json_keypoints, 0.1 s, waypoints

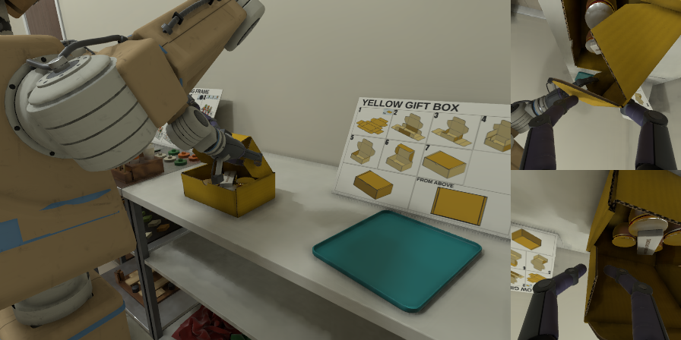R 463 -96 929, 84 9 -54, -19 97 -14, 25, tips 0 -22 146, 0 20 147. L 457 41 993, 4 -83 -55, 97 15 -16, 53, tips 0 35 146, 0 -35 147. Base. Camera -102 -608 1178, 71 62 -33, 65 -76 -3
{"right": {"points": [363.1, -106.6, 994.3, 467.8, -118.0, 932.5, 459.1, -73.9, 926.3], "thumb": [0.0, -22.3, 145.8], "index": [0.0, 19.6, 146.6]}, "left": {"points": [452.6, 141.2, 1059.9, 492.9, 47.1, 987.4, 421.7, 35.9, 999.2], "thumb": [0.0, 34.7, 146.1], "index": [0.0, -34.8, 146.9]}, "base": [0.0, 0.0, 0.000]}

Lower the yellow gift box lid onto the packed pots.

{"right": {"points": [362.7, -107.1, 994.6, 467.2, -118.3, 932.5, 458.7, -74.9, 926.6], "thumb": [0.0, -21.0, 145.9], "index": [0.0, 20.3, 146.6]}, "left": {"points": [452.2, 140.6, 1059.3, 491.4, 46.5, 986.6, 421.8, 35.5, 998.3], "thumb": [0.0, 33.6, 145.8], "index": [0.0, -33.8, 146.8]}, "base": [-0.5, 0.0, 0.000]}
